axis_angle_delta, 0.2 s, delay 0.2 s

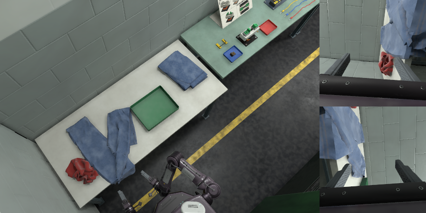R 478 29 136, 98 20 0, 0 0 100, 99. L 476 244 129, 99 -15 0, 0 0 -100, 99. Base. Camera 211 113 2206, 27 -24 -93, -64 -77 1

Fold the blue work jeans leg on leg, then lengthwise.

right position: 0.0 0.0 0.0; rotation: -0.96 -0.24 0.15 0.1
left position: 0.5 0.0 -0.4; rotation: -0.71 0.51 0.49 12.2; gripper: 5.5
base: 0.0 0.0 0.0
